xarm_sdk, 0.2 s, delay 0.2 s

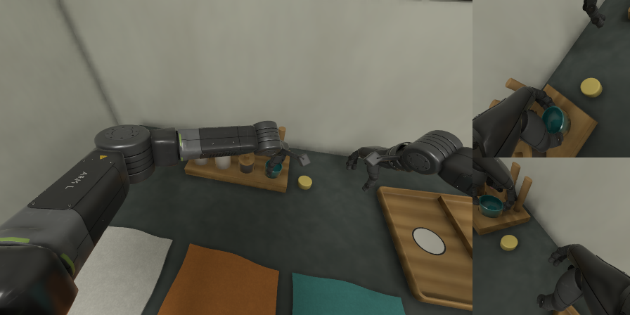R 577 -228 101, 0 0 -100, 94 35 0, 66, tips 15 7 124, 23 87 126, 6 87 125, -10 40 66, -22 39 59. L 593 20 66, 4 9 -100, -94 33 -1, 49, tips 15 -15 124, 23 -78 126, 6 -80 125, -11 -43 56, -22 -41 51. Base. Head 14 43. Camera 90 19 596, 68 18 -71, 25 -97 -1
right.set_servo_cartesian([577.2, -228.4, 101.5, -179.8, -0.1, 110.4])
right.set_gripper_position(581)
right.move_thumb(15.0, 6.6, 124.3)
right.move_index(23.4, 87.3, 125.6)
right.move_middle(6.4, 87.1, 125.5)
right.move_ring(-9.9, 40.4, 65.7)
right.move_little(-21.6, 39.1, 59.4)
left.set_servo_cartesian([593.0, 20.2, 65.5, -179.7, 5.3, -109.4])
left.set_gripper_position(436)
left.move_thumb(14.5, -14.8, 124.3)
left.move_index(23.4, -78.4, 125.5)
left.move_middle(6.3, -79.7, 125.1)
left.move_ring(-10.5, -43.0, 56.2)
left.move_little(-21.7, -41.4, 51.1)
base.move(0.0, 0.0, 0.0)
head.move(14.3, 43.1)

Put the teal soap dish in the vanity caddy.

right.move_thumb(14.8, 6.4, 124.3)
right.move_index(23.3, 87.4, 125.6)
right.move_middle(6.5, 87.3, 125.5)
right.move_ring(-9.9, 40.8, 65.6)
right.move_little(-21.6, 39.4, 58.7)
left.set_servo_cartesian([594.6, 23.2, 60.9, -179.8, 1.8, -109.5])
left.set_gripper_position(306)
left.move_thumb(15.8, -38.2, 120.1)
left.move_index(22.5, -66.9, 123.3)
left.move_middle(6.3, -67.8, 122.3)
left.move_ring(-10.8, -43.4, 56.0)
left.move_little(-21.3, -41.4, 51.1)
head.move(14.1, 43.1)
